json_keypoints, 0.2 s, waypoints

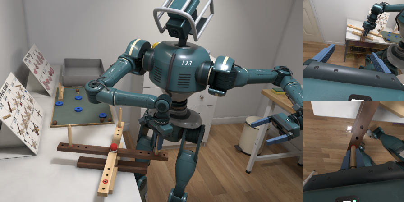R 303 41 148, 0 0 -100, -54 -84 0, 14. L 209 426 302, 49 -79 -37, -85 -53 0, 110. Base. Camera 1141 329 796, -83 -34 -44, -42 90 10
{"right": {"points": [303.1, 41.1, 268.1, 312.5, 55.3, 148.1, 294.2, 26.6, 148.1]}, "left": {"points": [150.2, 520.4, 347.3, 153.8, 391.6, 302.3, 264.2, 460.3, 302.3]}, "base": [0.0, 0.0, 0.000]}

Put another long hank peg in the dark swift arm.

{"right": {"points": [303.3, 41.6, 268.7, 318.0, 63.9, 148.6, 288.6, 18.6, 148.8]}, "left": {"points": [151.0, 520.2, 347.2, 154.0, 391.5, 301.9, 264.6, 459.8, 301.9]}, "base": [-0.3, -0.3, 0.000]}
